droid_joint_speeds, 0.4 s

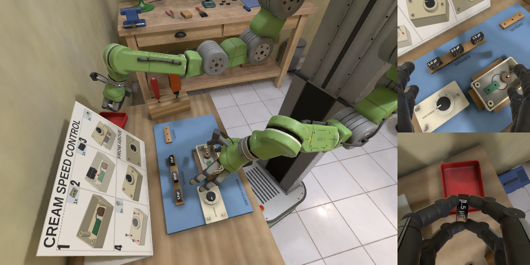R joints 11 20 53 35 16 -103 149, 680 -384 126, 30 -34 -89, -65 -76 7, 9, tips 19 -13 146, 18 12 145, -18 7 144, -18 -4 143. L joints -6 -39 74 83 58 -103 82, 501 45 141, 45 -48 -75, -77 -64 -6, 126, tips 19 74 146, 18 -74 146, -18 -74 146, -18 74 147. Torso joints 710. Base. Camera 669 302 655, -31 -56 -77, -86 50 -2

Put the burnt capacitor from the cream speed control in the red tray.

[0.06, 0.41, -0.33, -0.26, -0.22, 0.21, 0.39, 1.00, 0.000, 0.000, 0.000, 0.000, 0.000, 0.000, 0.000, 0.000, 0.000, 0.000, 0.000, 0.003, 0.17, 0.42, 0.26, -0.67, 0.44, -0.74, 0.03, 0.00, 0.000, 0.000, 0.000, 0.000, 0.000, 0.000, 0.000, 0.000, 0.000, 0.000, 0.000, 0.000, 0.000, 0.000, 0.000, 0.000]
